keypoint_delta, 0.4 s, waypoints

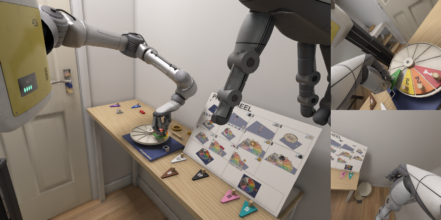R 123 80 213, 0 100 0, 99 0 16, 104, tips 9 -10 133, 25 112 135, 7 113 135, -11 113 131. L 6 431 797, 2 98 -18, 93 5 37, 2, tips 17 -41 134, 26 -58 135, 6 -61 135, -11 -47 60. Base. Camera 519, 2 38 93, 100 -5 0

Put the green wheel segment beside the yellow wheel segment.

R500500500 L501501499496499498504500501t498490497i499504498m500505498r500501500 B500500500
